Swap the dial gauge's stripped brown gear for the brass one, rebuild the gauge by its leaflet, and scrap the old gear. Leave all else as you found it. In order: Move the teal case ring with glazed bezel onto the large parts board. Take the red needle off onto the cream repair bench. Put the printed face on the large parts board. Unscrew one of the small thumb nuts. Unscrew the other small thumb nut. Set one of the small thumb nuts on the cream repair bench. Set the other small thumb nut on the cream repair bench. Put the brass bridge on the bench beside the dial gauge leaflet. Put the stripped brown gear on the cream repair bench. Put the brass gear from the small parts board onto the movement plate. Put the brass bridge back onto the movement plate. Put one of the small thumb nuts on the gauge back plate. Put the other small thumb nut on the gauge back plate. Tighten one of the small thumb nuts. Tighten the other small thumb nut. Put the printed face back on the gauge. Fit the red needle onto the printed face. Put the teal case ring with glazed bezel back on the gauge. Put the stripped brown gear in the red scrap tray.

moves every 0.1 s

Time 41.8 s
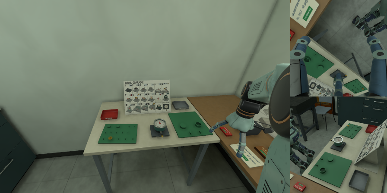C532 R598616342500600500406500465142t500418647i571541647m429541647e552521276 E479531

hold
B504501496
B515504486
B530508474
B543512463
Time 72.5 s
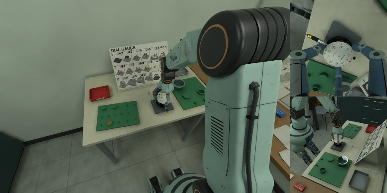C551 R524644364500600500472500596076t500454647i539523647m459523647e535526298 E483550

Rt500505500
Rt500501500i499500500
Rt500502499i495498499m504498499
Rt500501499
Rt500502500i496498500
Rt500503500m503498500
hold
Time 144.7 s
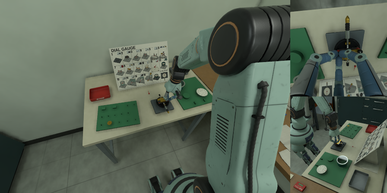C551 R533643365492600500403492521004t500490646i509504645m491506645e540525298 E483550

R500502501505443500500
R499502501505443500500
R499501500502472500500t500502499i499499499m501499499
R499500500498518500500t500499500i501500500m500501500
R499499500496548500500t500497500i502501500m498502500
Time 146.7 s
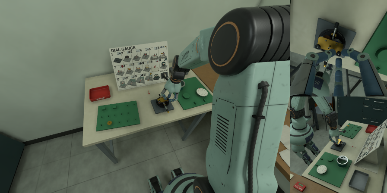C551 R533643365491600500600509499017t500483646i514508647m486509646e540525297 E483550

R500503500495558500500
R500502500495559500500i499499500m500499500
R500501500495557500500t500504500i495498500m504497500
R500501500495557500500
R500500500496543500500t500504500i495497500m504498500
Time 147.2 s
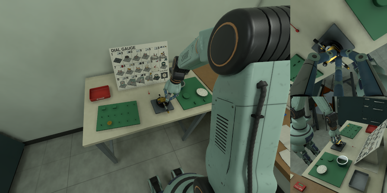C551 R533644365491600500548505412011t500486646i511507647m488507647e540525298 E483550

R500500500498519500500t500501500i499499499m501500499
Rt500503499i495497497m504497498
Rt500504498i493497496m505496497
Rt500503499i495498498m504497498
Rt500502499i495499498
R500500500501493500500
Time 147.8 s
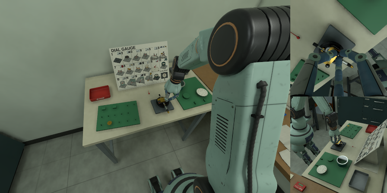C551 R533644365491600500540504409009t500487646i511506647m489506646e540525298 E483550

R500500500503470500500
R500500500505450500500
R500500500505442500500t500503498i495497497
R500500500505442499500i495496497m505498497
R500500500505441499500t500503498i495495496m506498497
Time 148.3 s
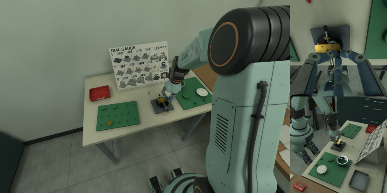C551 R533644364492600500598508480008t500488646i509507646m490505646e540525298 E483550

R499500500505440500500i495495497m505499498
R500500500505441500500
R500501500505441500500i496495498
R500501500505441500500
R500501500505441500500i497496498
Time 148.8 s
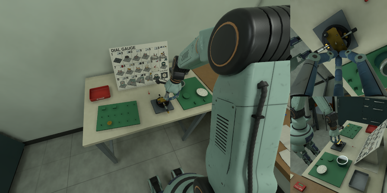C551 R533643365491600501560505580005t500489645i508506646m491505645e540525298 E483550

R500501499505441500500
R500501499505442500500m502499499
R500502500505441500500i497496498
R500502500505441499500
R500501500505441499500
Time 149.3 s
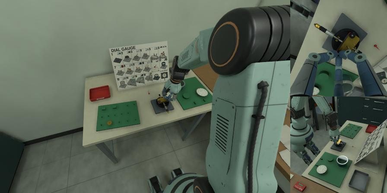C551 R533643365491600501456495590004t500489645i508505645m492505645e540525298 E483550

R500502500505441500500
R500502500505440500500
R500502499505441499500
R500502500505441499500
R501502500505442499500
